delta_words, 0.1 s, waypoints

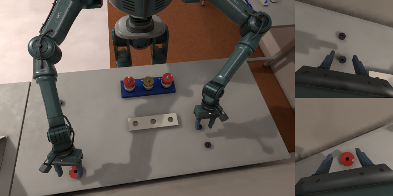R -291 714 -36, -2 77 -64, -100 2 5, 72. L 295 725 167, 6 87 -50, -99 -1 -12, 56. Base. Camera 787, 3 92 39, 100 -3 0

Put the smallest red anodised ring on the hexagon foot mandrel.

R left 1 down 11 ccw 1 L right 0 B500500500
